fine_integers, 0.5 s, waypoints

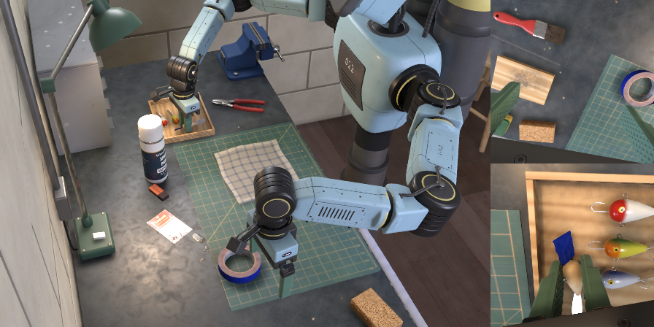R 475 -297 24, 0 0 -100, 24 -97 0, 19. L 487 462 269, 0 1 -100, 14 -99 -1, 110. Camera 769 1125 1223, -24 -69 -69, -95 31 1
47506,-29707,2378,-31149,-3794,-55,1931,48688,46180,26934,-31278,-2275,-65,11000

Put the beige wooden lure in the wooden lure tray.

47557,-29731,2373,-31149,-3789,-88,3431,48680,46180,26943,-31277,-2275,-66,11000
